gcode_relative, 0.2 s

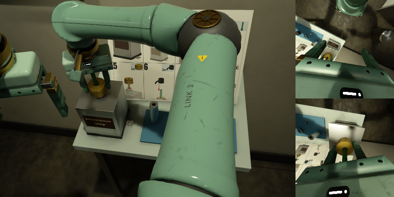R 527 -122 184, 0 0 -100, -10 100 0, 49. L 346 -38 337, 0 0 -100, 0 100 0, 110. Camera 74 -244 696, 61 -2 -79, -10 -99 -6

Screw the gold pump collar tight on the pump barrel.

T1 G91 G1 X-0.4 Y-0.4 Z-0.2 A0.0 B0.0 C-7.8 S42.8
T2 G91 G1 X0.0 Y-0.1 Z0.0
